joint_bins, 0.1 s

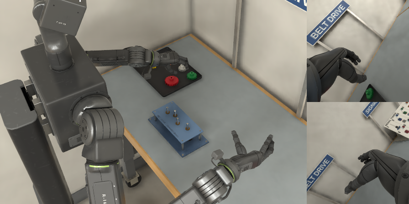R joints -24 34 39 128 82 -35 64, 442 -365 384, 63 78 1, 77 -63 -7, 81, tips 13 -10 103, 18 89 104, 3 89 105, -11 90 102, -24 88 86. L joints 7 45 -27 112 8 -31 27, 545 218 165, 54 -3 -84, -77 38 -51, 39, tips 13 -13 105, 20 -65 106, 5 -64 105, -8 -33 56, -18 -33 50. Torso joints 891. Base. Camera -86 -937 1275, 28 66 -70, 88 -46 -8

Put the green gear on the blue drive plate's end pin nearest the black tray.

128 128 128 128 128 128 128 255 128 128 128 128 128 128 128 128 128 128 128 128 128 128 128 130 118 133 112 119 132 129 110 128 129 128 128 127 128 128 129 128 128 128 128 128 128 128 128 128 128 128
